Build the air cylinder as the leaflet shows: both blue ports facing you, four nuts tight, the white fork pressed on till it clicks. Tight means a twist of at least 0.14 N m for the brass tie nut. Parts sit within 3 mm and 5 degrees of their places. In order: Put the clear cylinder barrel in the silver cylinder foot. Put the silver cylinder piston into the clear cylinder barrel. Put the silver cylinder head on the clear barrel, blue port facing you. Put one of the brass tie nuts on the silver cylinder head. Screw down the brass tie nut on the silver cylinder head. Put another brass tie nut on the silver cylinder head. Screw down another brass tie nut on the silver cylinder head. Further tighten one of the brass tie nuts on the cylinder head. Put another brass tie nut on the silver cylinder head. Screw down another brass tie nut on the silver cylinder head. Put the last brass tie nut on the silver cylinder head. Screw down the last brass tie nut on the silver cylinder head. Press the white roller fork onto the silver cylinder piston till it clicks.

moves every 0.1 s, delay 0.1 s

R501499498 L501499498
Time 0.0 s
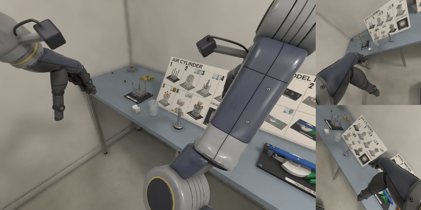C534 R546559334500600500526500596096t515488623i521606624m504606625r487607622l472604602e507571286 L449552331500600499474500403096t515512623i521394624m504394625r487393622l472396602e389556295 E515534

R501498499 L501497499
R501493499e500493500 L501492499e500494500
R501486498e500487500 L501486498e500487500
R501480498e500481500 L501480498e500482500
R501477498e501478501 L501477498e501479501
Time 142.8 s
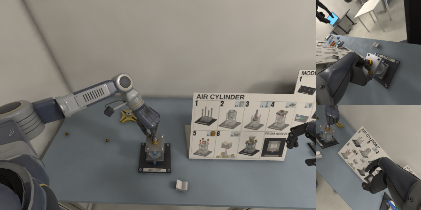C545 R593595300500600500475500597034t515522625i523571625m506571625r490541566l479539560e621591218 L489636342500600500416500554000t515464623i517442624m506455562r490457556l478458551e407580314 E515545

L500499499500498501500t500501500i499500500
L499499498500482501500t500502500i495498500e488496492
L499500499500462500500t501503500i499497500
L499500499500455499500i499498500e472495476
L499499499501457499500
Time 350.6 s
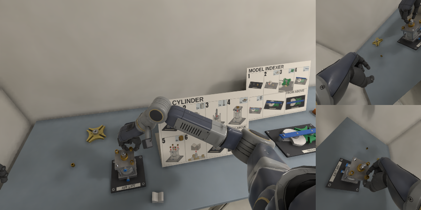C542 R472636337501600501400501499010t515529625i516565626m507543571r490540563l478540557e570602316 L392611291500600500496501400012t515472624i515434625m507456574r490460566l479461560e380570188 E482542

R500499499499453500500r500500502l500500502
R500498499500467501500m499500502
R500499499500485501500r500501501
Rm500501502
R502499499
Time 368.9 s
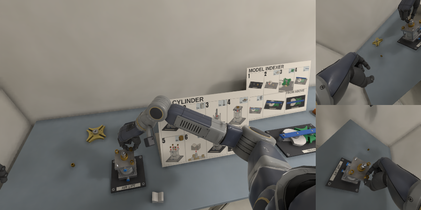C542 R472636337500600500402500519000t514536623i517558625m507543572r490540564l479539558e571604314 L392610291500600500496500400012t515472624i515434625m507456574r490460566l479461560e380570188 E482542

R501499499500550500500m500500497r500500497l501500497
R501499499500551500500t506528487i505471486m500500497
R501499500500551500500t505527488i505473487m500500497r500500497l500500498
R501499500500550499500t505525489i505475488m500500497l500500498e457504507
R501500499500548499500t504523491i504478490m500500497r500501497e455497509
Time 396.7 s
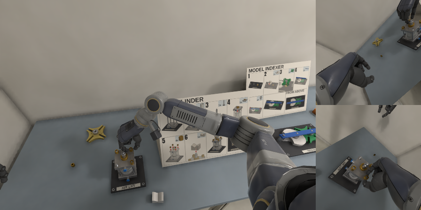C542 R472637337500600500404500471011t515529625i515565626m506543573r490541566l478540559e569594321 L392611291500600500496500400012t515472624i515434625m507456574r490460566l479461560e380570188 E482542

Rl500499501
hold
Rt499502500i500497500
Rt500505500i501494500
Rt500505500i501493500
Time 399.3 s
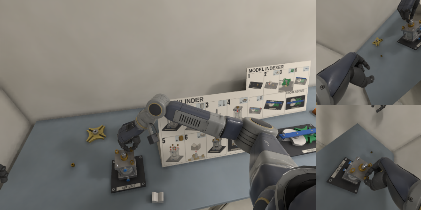C542 R472637337500600500401500489000t512536624i516556625m507545563r490543556l478542551e571594320 L392611291500600500496500400012t515472624i515434625m507456574r490460566l479461560e380570188 E482542

hold
R502499500500501500500
R502499500500502500500
hold
Rt510535482i507466481m500500499
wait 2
R501499500500502500500
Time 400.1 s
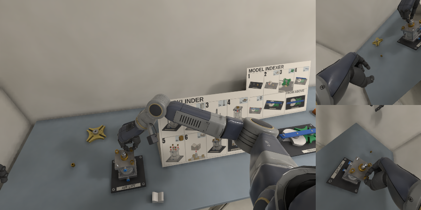C542 R472637337500600500400500491000t513536624i516556626m507545563r490543556l478542551e571594320 L392611291500600500496501400012t515472624i515434625m507456574r490460566l479461560e380570188 E482542

R501499500500504500500
R501499500501504500500
R501499500501504500500
R502499500500505500500
R502499500500505500500t512535482
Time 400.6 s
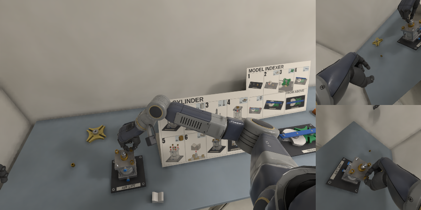C542 R472637337500600500400500498000t512536624i516556626m507545562r490543556l478542551e572595320 L392611291500600501496501400012t515472624i515434625m507456574r490460566l479461560e380570188 E482542

R501499500500504500500e502497501
R501499500500504500500
hold
hold
R502499500500501500500
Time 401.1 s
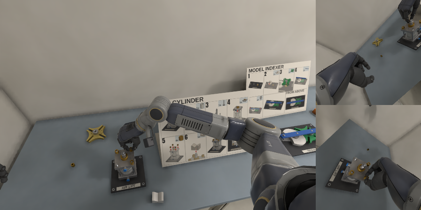C542 R472637337500600500400500503000t513535624i516556626m507545562r490543556l478542551e573594320 L392611291500600500496500400012t515472624i515434625m507456574r490460566l479461560e380570188 E482542

R502499500500502500500
R502500500501503500500
R502500500501503500500
R502499500500503500500
R501499500500503500500t513535482i507467481
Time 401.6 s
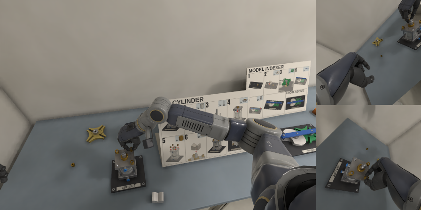C542 R472637337500600500400500507000t512536624i516556626m507545562r490543556l478542551e573594320 L392611291500600501496501400012t515472624i515434625m507456574r490460566l479461560e380570188 E482542

R501499500500502500500
R502499500500502500500
hold
hold
R502499500500502500500
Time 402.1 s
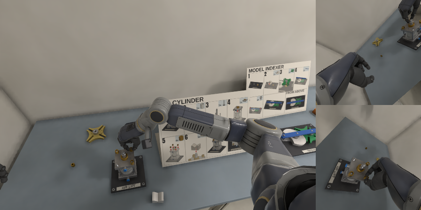C542 R472637337500600500400500510000t513535624i516556626m507545562r490543556l478542551e573595319 L392611291500600500496501400012t515472624i515434625m507456574r490460566l479461560e380570188 E482542

R501499500500503500500
R501500499500503500500t514535481
R502499499501503500500
R502499500500503500500
R501500499500503500500
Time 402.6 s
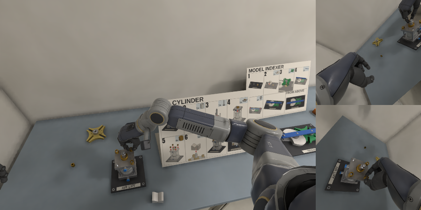C542 R472637337500600500401500514000t514536624i516557626m507545562r490543556l478542551e574595319 L392611291500600500496500400012t515472624i515434625m507456574r490460566l479461560e380570188 E482542

R502499499500503500500
R502499499500502500500
hold
R502499499500501500500
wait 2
R502499499500502500500
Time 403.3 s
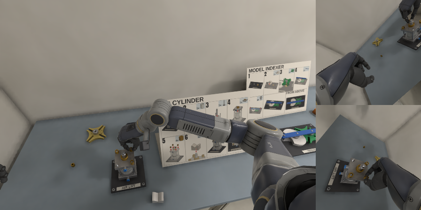C542 R472637337500600500402500517000t514535624i516557626m507545562r490543556l478542551e574595319 L392611291500600500496500400012t515472624i515434625m507456574r490460566l479461560e381570188 E482542

R502499499500503500500
R502499499500503500500
R501499499500503500500
R501499499500503500500t515536481i507467482
R502499499501503500500
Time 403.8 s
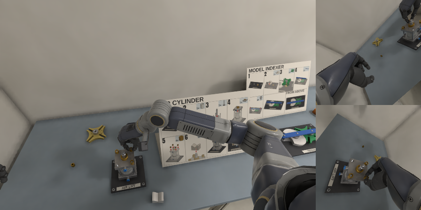C542 R472637337500600500402500521000t513535624i516556626m507545562r490543556l478542551e574595318 L392611291500600500496500400012t515472624i515434625m507456574r490460566l479461560e380570188 E482542

R502499499501503500500
R502499499500503500500
hold
hold
R502499499500502500500
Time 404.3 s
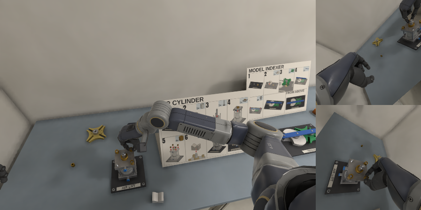C542 R472637337499600500403499525000t514535624i516557626m507545562r490543556l478542551e574596318 L392611291500600500496500400012t515472624i515434625m507456574r490460566l479461560e381570188 E482542

R502499499500503500500
R502500499500503500500
R501500499500503500500
R502499499500503499500
R502499499500503499500
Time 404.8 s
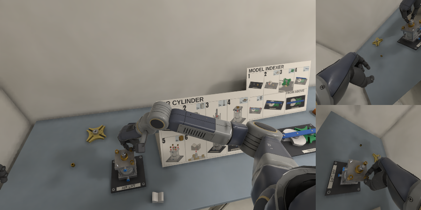C542 R472637337500600500404500529000t514535624i516557626m507545562r490543556l478542551e574596318 L392611291500600500496501400012t515472624i515434625m507456574r490460566l479461560e380570188 E482542

R501500499500503500500
R502499499500503500500
R502499499
hold
hold
R502499499501501500500t516536481e501497501
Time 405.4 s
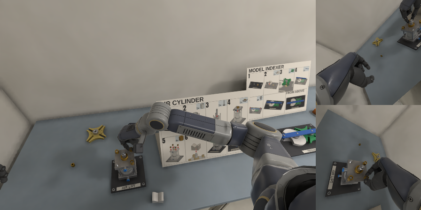C542 R472637337500600500405500532000t514535624i516557626m507545562r490543556l478542551e574596318 L392611291500600500496500400012t515472624i515434625m507456574r490460566l479461560e381570188 E482542

R502499499501502500500e500498501
R502500499500503500500e499499501
R501499499500503500500
R502499499500503500500
hold
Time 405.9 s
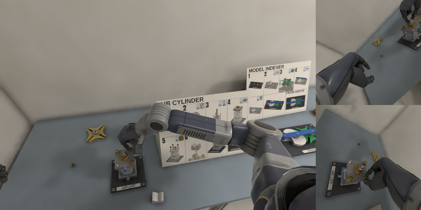C542 R472637337500600500406500534001t514535624i516557626m507545562r490543556l478542551e574596318 L392611291500600500496500400012t515472624i515434625m507456574r490460566l479461560e380570188 E482542

R501500499500503500500
hold
R502499499
R502499499500501500500
hold
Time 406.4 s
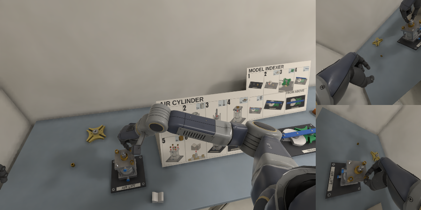C542 R472637337500600500407500537001t515535624i516557626m507545562r490543556l478542551e574596318 L392611291500600500496500400012t515472624i515434625m507456574r490460566l479461560e380570188 E482542

hold
R505495501t492514493i507468481
R507489500t489502500
R508487499
R507490500i506474484
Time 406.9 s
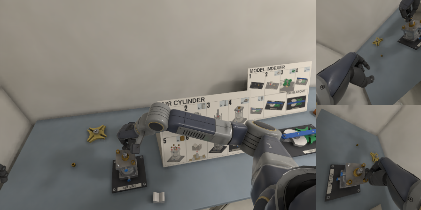C542 R472634337500600500407500538000t530563612i518543621m507545562r490543556l478542551e575595319 L392611291500600500496500400012t515472624i515434625m507456574r490460566l479461560e381570188 E482542

Rt490505499i504481488
Rt485476512i498511506m500499512r500497511l501497509
Rt485477512i498509505
R500499499t485479511
hold
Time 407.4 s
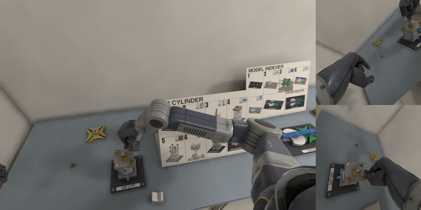C542 R472632337500600500407500538000t528554618i517549624m507543571r490540563l479539557e573594319 L392611291500600500496500400012t515472624i515434625m507456574r490460566l479461560e380570188 E482542

Rt488488506
Rt488491505
R502499499t489494502i501496499r500500499
Rt490507496i503482492m500500497r500500497l500500498
Rt492518489i506470483l501500497
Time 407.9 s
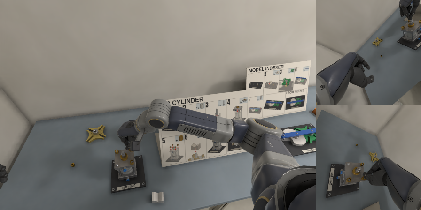C542 R472632337500600500407500538000t527553620i517550625m507544574r490540566l479539560e573594319 L392610291500600500496501400012t515472624i515434625m507456574r490460566l479461560e380570188 E482542

Rt493521487i507468480m500500497r500500497
Rm500500497r500500497l501501497
Rt496515491i505477485r500500498l500500499
Rt493500499i501495496m500500501r500500501l500500501
Rt491481505i498516503m500500504l500500503
